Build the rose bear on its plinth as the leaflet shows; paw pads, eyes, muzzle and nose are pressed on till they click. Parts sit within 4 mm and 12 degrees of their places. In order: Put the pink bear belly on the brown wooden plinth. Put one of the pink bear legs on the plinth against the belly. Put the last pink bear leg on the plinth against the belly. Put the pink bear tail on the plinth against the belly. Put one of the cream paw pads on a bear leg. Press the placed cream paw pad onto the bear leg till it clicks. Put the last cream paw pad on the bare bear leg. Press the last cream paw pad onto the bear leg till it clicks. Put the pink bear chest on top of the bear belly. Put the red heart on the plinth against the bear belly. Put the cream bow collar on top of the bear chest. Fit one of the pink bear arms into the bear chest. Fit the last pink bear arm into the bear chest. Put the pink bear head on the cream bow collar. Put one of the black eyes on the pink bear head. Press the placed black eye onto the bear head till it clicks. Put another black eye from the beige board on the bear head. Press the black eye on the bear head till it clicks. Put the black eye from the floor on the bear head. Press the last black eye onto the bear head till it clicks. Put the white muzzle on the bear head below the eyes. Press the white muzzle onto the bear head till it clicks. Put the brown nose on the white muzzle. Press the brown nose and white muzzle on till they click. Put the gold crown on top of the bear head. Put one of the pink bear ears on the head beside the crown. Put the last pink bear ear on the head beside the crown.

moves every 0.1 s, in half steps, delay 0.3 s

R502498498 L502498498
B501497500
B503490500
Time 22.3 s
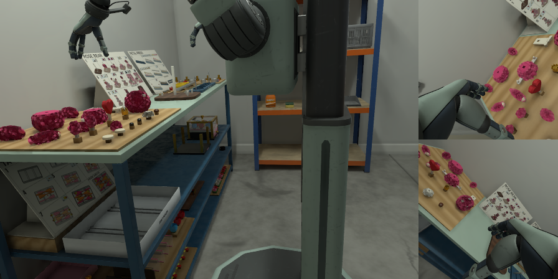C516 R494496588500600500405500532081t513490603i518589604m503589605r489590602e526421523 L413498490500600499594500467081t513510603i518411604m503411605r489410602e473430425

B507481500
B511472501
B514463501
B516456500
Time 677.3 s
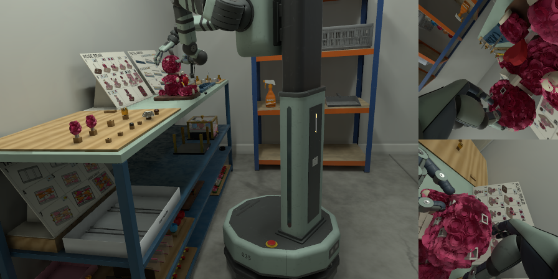C516 R440515686488598517417499444081t512489603i518589604m504589605r489590602e528469656 L460513665410499543457499410007t513475604i513447605m506464558r492465553e475445596

hold
hold
hold
hold
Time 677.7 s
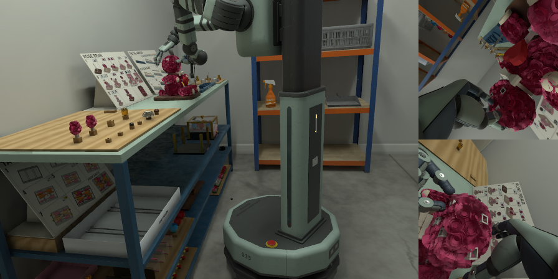C516 R440515686488598517417499444081t512489603i518589604m504589605r489590602e528469656 L460513665410499543457499410007t513475604i513447605m506464562r492466555e475445596

hold
hold
hold
hold
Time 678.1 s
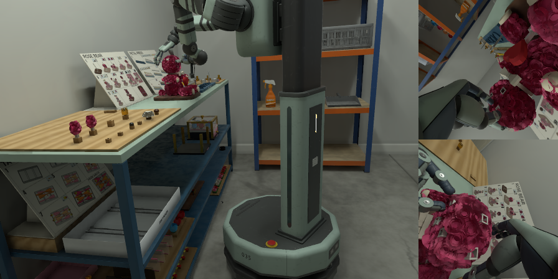C516 R440515686488598517417499444081t512489603i518589604m504589605r489590602e528469656 L460513665410499543457499410007t513475604i513447605m506464562r492466555e475445596

hold
hold
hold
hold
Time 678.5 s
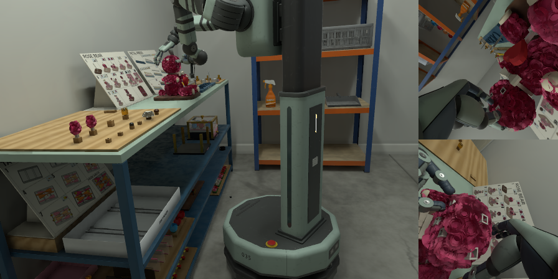C516 R440515686488598517417499444081t512489603i518589604m504589605r489590602e528469656 L460513665410499543457499410007t513475604i513447605m506464562r492466555e475445596

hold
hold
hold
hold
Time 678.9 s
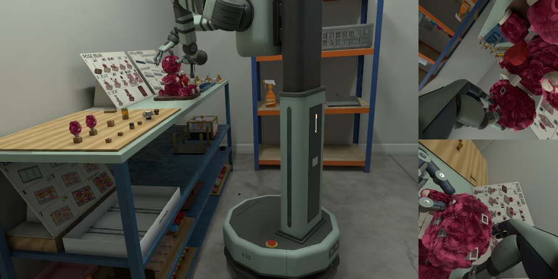C516 R440515686488598517417499444081t512489603i518589604m504589605r489590602e528469656 L460513665410499543457499410007t513475604i513447605m506464562r492466555e475445596

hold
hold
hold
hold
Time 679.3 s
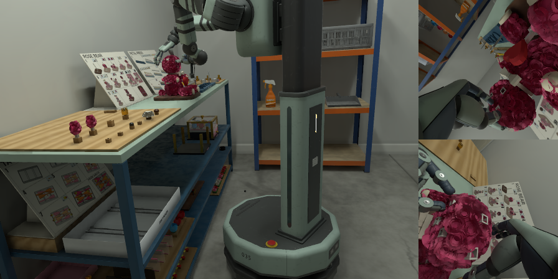C516 R440515686488598517417499444081t512489603i518589604m504589605r489590602e528469656 L460513665410499543457499410007t513475604i513447605m506464562r492466555e475445596

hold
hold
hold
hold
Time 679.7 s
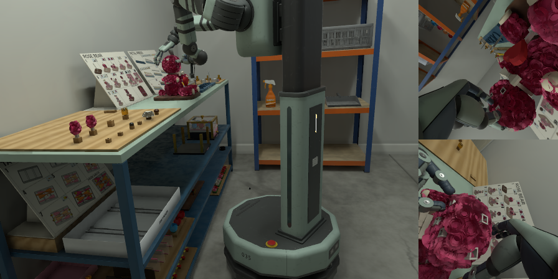C516 R440515686488598517417499444081t512489603i518589604m504589605r489590602e528469656 L460513665410499543457499410007t513475604i513447605m506464562r492466555e475445596

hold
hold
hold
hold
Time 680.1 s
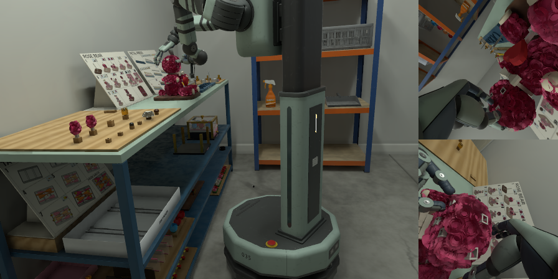C516 R440515686488598517417499444081t512489603i518589604m504589605r489590602e528469656 L460513665410499543457499410007t513475604i513447605m506464562r492466555e475445596

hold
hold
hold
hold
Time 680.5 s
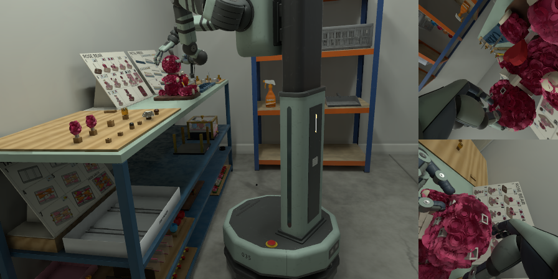C516 R440515686488598517417499444081t512489603i518589604m504589605r489590602e528469656 L460513665410499543457499410007t513475604i513447605m506464562r492466555e475445596

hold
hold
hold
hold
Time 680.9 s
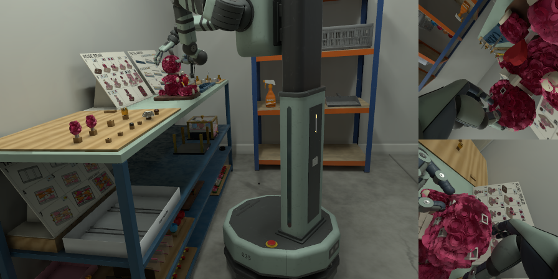C516 R440515686488598517417499444081t512489603i518589604m504589605r489590602e528469656 L460513665410499543457499410007t513475604i513447605m506464562r492466555e475445596

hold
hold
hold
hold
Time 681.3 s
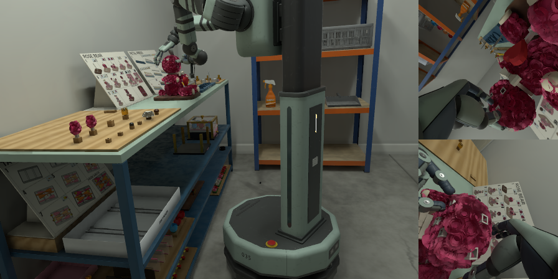C516 R440515686488598517417499444081t512489603i518589604m504589605r489590602e528469656 L460513665410499543457499410007t513475604i513447605m506464562r492466555e475445596

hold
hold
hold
R510500498 L504500499i500501500
